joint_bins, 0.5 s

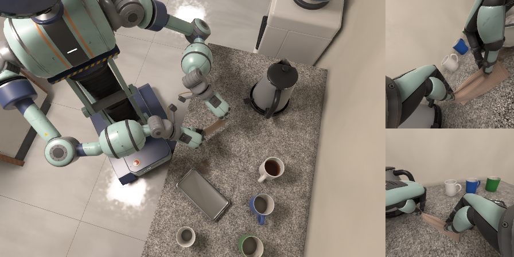R joints 69 -3 -87 80 -140 46 -94, 505 282 105, -18 56 -81, 94 33 2, 0, tips 15 38 126, 17 51 125, 6 45 63, -10 43 56. L joints 5 48 -8 130 11 -87 37, 486 388 105, 14 29 -95, -96 -20 -21, 0, tips 15 -43 126, 16 -55 126, 6 -45 63, -10 -43 56. Torso joints 459. Camera 775 108 1089, -29 14 -95, 49 87 -2

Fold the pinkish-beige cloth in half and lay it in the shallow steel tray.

138 134 127 133 124 164 192 0 128 128 128 128 128 128 128 128 128 128 128 128 193 120 91 80 178 143 59 0 128 128 128 128 128 128 128 128 128 128 128 128 129
